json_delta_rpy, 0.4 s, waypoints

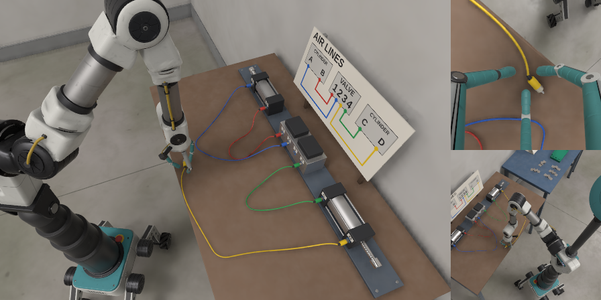R 251 -433 24, 0 0 -100, 81 59 0, 37, tips 0 -25 200, 22 13 200, -22 13 199. Base. Camera -313 -689 968, 56 10 -82, 11 -99 -4

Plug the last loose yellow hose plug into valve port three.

{"arm": {"position": {"x": -0.8, "y": 1.1, "z": -11.3}, "rotation": {"roll": -0.1, "pitch": -0.2, "yaw": -0.2}, "grip": 0.17, "thumb": {"thumb_x": 0.0, "thumb_y": 3.1, "thumb_z": 0.0}, "index": {"index_x": -3.6, "index_y": -2.3, "index_z": 0.0}, "middle": {"middle_x": 2.5, "middle_y": -1.8, "middle_z": 0.0}}, "base": {"forward": 0.1, "left": 0.0, "turn_left": 0.0}}
